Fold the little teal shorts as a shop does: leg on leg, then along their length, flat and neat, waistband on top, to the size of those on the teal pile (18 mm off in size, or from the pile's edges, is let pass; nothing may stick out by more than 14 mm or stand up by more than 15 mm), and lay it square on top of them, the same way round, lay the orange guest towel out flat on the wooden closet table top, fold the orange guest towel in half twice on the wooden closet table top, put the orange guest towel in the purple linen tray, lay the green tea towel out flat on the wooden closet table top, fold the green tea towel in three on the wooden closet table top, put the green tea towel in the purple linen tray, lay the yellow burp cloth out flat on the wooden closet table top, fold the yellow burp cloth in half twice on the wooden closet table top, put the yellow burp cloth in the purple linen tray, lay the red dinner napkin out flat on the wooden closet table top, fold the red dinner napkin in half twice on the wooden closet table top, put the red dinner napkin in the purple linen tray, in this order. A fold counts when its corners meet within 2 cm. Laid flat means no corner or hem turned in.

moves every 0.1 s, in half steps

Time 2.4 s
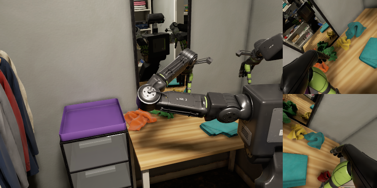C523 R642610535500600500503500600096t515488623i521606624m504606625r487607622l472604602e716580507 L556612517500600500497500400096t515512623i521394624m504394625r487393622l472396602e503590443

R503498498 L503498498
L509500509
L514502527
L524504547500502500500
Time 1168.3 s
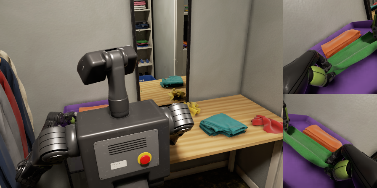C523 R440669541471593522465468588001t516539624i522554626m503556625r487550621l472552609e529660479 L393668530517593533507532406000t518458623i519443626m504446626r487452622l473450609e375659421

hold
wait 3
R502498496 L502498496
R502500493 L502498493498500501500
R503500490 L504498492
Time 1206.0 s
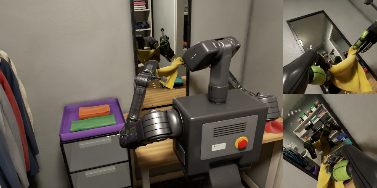C523 R560590581408521534535500594000t515544622i521557625m504556624r488553621l472555609e636635505 L519596550527553580483585449000t510448619i520449625m503441628r488453622l472451610e478654465

Rt500491502i500503500m500503501r500508500l500506500
Rt500490503m500503501l500506500
Rt500492502i500504500
Rt500493500i500505500m500505500r500505500l500506500
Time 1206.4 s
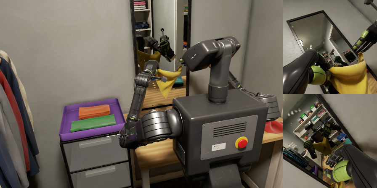C523 R560590581408521534535500594010t515534625i521559625m504559625r488560621l473562609e636635505 L519596550527553580483585449000t510448619i520449625m503441628r488453622l472451610e478654465

Rt500488500i500512501m500512500r500510500l500509500
Rr500510500l500509500
Ri500507500r500507500l500508500
hold
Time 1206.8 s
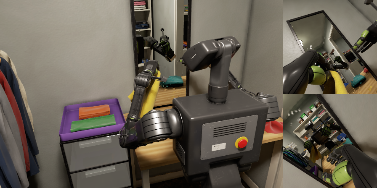C523 R560590581408521534535500594032t515523624i521571626m504571625r488571621l473572609e636635505 L519596550527553580483585449000t510448619i520449625m503441628r488453622l472451610e478654465

hold
Rt500496500i500503500m500503500r500504500l500503500
R500496497t500494500i500506500m500506500r500507500l500506500 L500496497498496504500
R504496495r500506500 L499494498497494510500
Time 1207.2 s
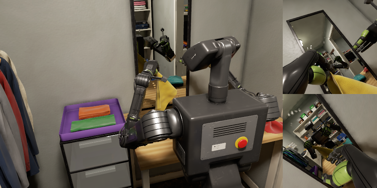C523 R560590581408521534535500594039t515520624i521574625m504574625r488575621l473577609e636635505 L519596550526554580483584449000t510448619i520449625m503441628r488453622l472451610e478654466

R517492493r500503500 L497486500493492518500
R531490488 L496482501491488524500
R538488484 L494474502492488526500
R541490482 L492472503492488526500
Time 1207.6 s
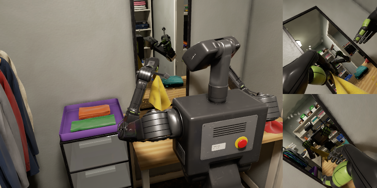C523 R566589579408521534535500594045t515517624i521577625m504577625r488578621l473580609e640635504 L517593551511561578474578443000t510448619i520449625m503441628r488453622l472451610e476645471

R535494480501500502500 L491468501489486525500
R525504477501502504500 L493468500490486527500
R518528470503506508500 L494466499490486527500
R514554462504510509500 L494462499488486528500
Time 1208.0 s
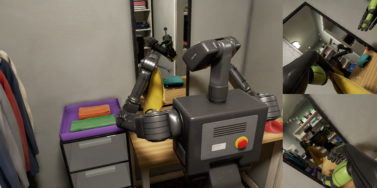C523 R572591575409518537537500593045t515517624i521577625m504577625r488578621l473580609e645639499 L515587552491567573466567434000t510448619i520449625m503441628r488453622l472451610e475632478

R510572456504510509500e520570446 L497460500490486530500
R506574451504510509500e515572439 L500460500488486528500
R503564453504510509500e505566442 L504460499483486525500
R498550457503508508500 L506462498479486523500e521416522
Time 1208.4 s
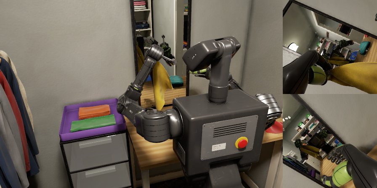C523 R574607565411509545545500589045t515517624i521577625m504577625r488578621l473580609e648657484 L514578552467571562461550422000t510448619i520449625m503441628r488453622l472451610e479611485

R495542459504508505500 L510466497477486519500e519406516
R494538458504508505500 L512468496473486517500e519404509
R495534456505506506500 L517466493473486517500e528402504
R495534456505506506500 L525466489475486516500e536406501
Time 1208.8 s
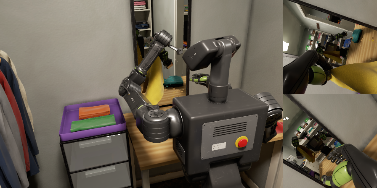C523 R574614557413505549549500587045t515517624i521577625m504577625r488578621l473580609e647664476 L517572551453576545464531412000t510448619i520449625m503441628r488453622l472451610e482596486

R494532458502508506500 L529468489475486516500e545410497
R495524459504508505500 L532468489475488516500e551414492
R495520466502506503500 L527478490478490514500e547434490
R494510475502504503500 L520482490484492509500e539454492
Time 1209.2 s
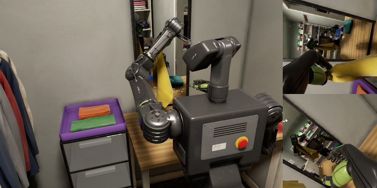C523 R573620549416501554554500584045t515517624i521577625m504577625r488578621l473580609e642672466 L523566549441576526471510405000t510447619i520449625m503441628r488453622l472451610e493578485

R494502485 L510490493e521476495
R495500494 L502496496498500501500
hold
hold
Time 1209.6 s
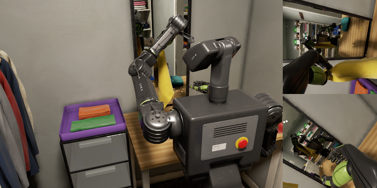C523 R573621548416500555555500584045t515517624i521577625m504577625r488578621l473580609e641673464 L524565548439576522472506404000t510447619i520449625m503441628r488453622l472451610e495575484

hold
hold
hold
hold
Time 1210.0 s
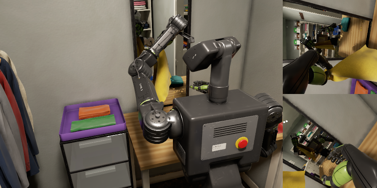C523 R573621548416500555555500584045t515517624i521577625m504577625r488578621l473580609e641673464 L524565548439576522472506404000t510447619i520449625m503441628r488453622l472451610e495575484

hold
hold
hold
hold
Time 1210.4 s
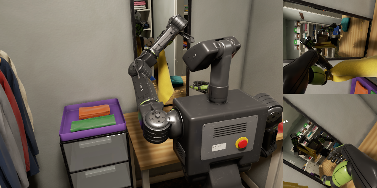C523 R573621548416500555555500584045t515517624i521577625m504577625r488578621l473580609e641673464 L524565548439576522472506404000t510447619i520449625m503441628r488453622l472451610e495575484

hold
hold
hold
hold
